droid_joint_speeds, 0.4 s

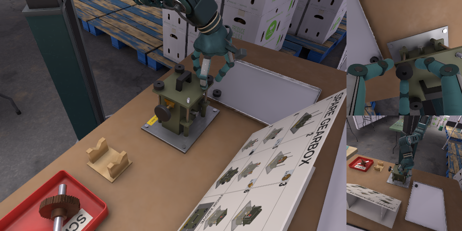R joints 63 17 84 34 -81 120, 331 -358 163, 0 0 -100, -100 4 0, 45, tips 0 -31 152, 27 16 152, -27 15 152. Torso joints 817. Base. Camera 120 -893 571, 14 69 -70, 98 -19 1

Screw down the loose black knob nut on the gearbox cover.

[0.04, 0.25, -0.38, 0.22, -0.62, -1.01, 0.69, 0.000, 0.000, 0.000, 0.000, 0.000, 0.000, 0.000, 0.000, 0.000, 0.000, 0.000, 0.000, 0.000]
